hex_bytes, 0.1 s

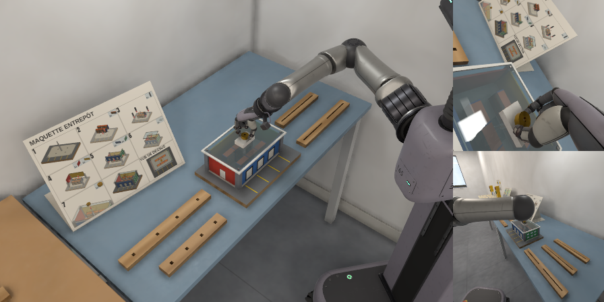R 52 942 1056, 2 100 -2, -90 2 44, 10, tips 12 24 104, 12 57 105, 6 37 53, -8 36 47. Base. Camera 1809, -1 69 72, 100 1 0

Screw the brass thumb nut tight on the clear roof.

8018037F6801815A8AFFF800800800800800800800800800800800800800800800
